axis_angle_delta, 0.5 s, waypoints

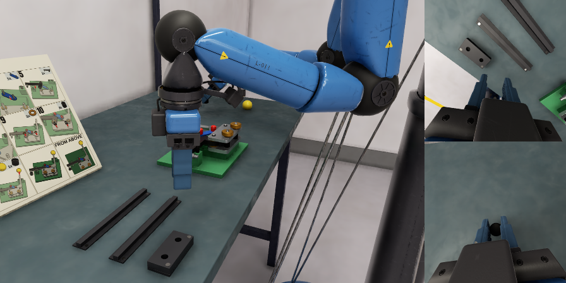R 580 -325 60, 67 -1 -74, 7 -100 7, 22. L 287 361 115, 0 0 -100, 57 -82 0, 32. Base. Camera 36 795 379, 38 -85 -37, -91 -42 3

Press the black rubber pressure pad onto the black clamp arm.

right position: -1.5 1.9 6.7; rotation: -0.71 -0.01 0.70 34.0; gripper: 0.0
left position: 0.0 0.0 0.0; rotation: -0.44 -0.90 0.06 0.1
base: 0.0 0.0 0.0
